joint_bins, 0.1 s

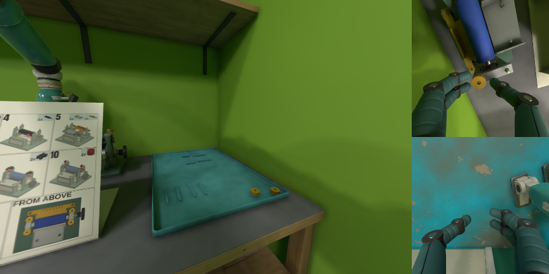R joints -1 34 -76 53 -31 -19 37, -83 -337 347, 0 0 -100, 34 94 0, 33, tips 0 -26 146, 12 24 147, -12 24 147. L joints 24 119 -83 46 -13 73 149, 132 825 973, 0 0 -100, -70 -71 0, 33, tips 0 26 146, 12 -24 146, -12 -25 147. Torso joints 449. Base. Head 46 11. Camera 170 67 1046, 68 70 -19, 72 -70 0

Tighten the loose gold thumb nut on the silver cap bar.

128 128 128 128 128 128 128 67 128 128 128 128 128 128 128 128 128 127 128 129 127 128 129 135 66 128 128 128 128 128 128 128 128 128 128 128 128 128 128 128
